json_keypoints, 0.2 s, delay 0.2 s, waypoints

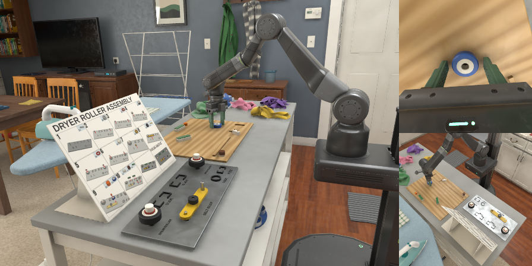R 643 -152 26, 0 0 -100, -47 -89 0, 65. Base. Camera 183 1220 484, 36 -88 -33, -93 -36 -4
{"arm": {"points": [643.5, -152.8, 145.9, 663.2, -114.7, 26.0, 623.7, -189.8, 25.7]}, "base": [0.0, 0.0, 0.000]}

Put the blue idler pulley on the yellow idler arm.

{"arm": {"points": [643.0, -152.7, 146.6, 656.3, -127.2, 26.8, 629.9, -177.4, 26.5]}, "base": [-0.5, 0.4, 0.000]}
